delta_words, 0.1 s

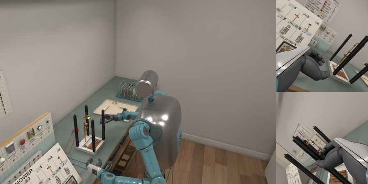R -212 928 1275, -40 -2 -92, -92 -1 40, 10, tips 16 33 124, 20 58 125, 4 58 125. L -221 1015 972, -4 26 96, 100 0 4, 31, tips 15 -23 125, 21 -70 125, 4 -70 125. Base. Camera 1125, 3 46 89, 100 -6 0

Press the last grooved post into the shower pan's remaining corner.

R down 11 tipright 1 close 10t499518493i499488495m500494497 L right 0 close 1t500500500i500500500m500500500 B500500500
